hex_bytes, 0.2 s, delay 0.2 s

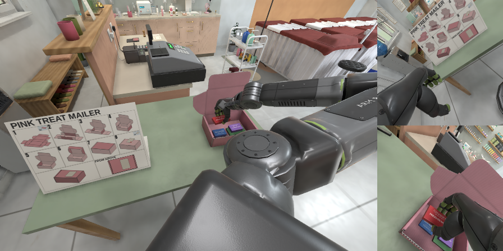R 162 462 489, -2 100 2, -37 -3 93, 35, tips 15 19 124, 21 70 125, 4 70 125, -12 70 122, -27 66 110. L -423 448 -55, 0 100 0, 33 0 -94, 61, tips 15 -9 124, 21 -85 126, 4 -85 126, -13 -85 121, -28 -88 109. Base. Head -54 46. Camera 610, 1 73 69, 100 -2 0

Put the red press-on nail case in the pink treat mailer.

7DA8119DC7F87F2823C8B8008008008008008008008008008008008008008008007FE7FC8028008008005D1800800800800800800800800800800800800800800800800800800800800
